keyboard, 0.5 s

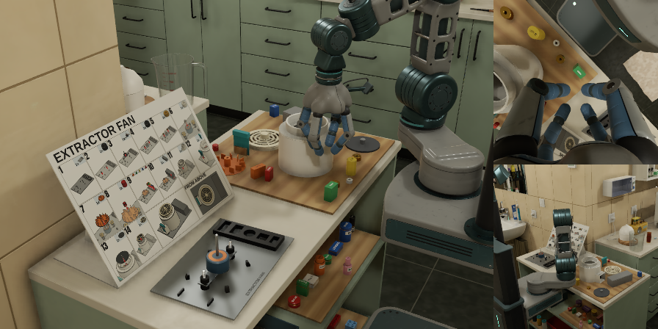R 175 643 1286, -1 100 0, -53 -1 -85, 33, tips 0 -26 157, 26 0 158, 0 26 157, -26 0 157. Base. Camera 797, -1 47 88, 100 1 0

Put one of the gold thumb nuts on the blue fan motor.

> d35 f25 w42 e5
